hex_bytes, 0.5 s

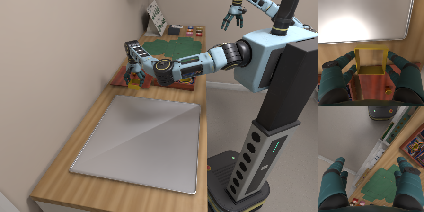R 492 428 1389, 0 100 0, -92 0 -39, 112, tips 19 -66 131, 19 66 131, -19 66 131, -19 -66 131. L -148 644 1032, -1 100 -1, -97 -1 26, 65, tips 19 41 131, 19 -40 131, -19 -40 131, -19 41 131. Base. Camera 1589, 0 63 78, 100 0 0

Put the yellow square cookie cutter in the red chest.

80080080080080080000080080080080080080080080080080080080039B5F27FC7F37F28198D9800800800800800800800800800800800800800800800
